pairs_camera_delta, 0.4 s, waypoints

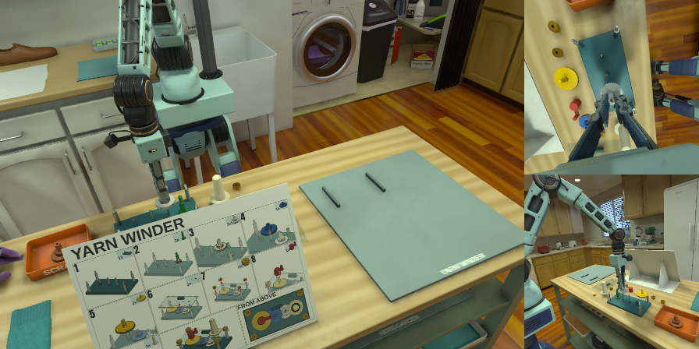R -262 41 994, 6 79 61, -44 -53 73, 12. Base. Camera 740, -6 -79 -61

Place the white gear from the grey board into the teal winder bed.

position x=+1 y=+8 z=+6 grip=-4 | base forward=+0 left=+0 turn_left=+0.0
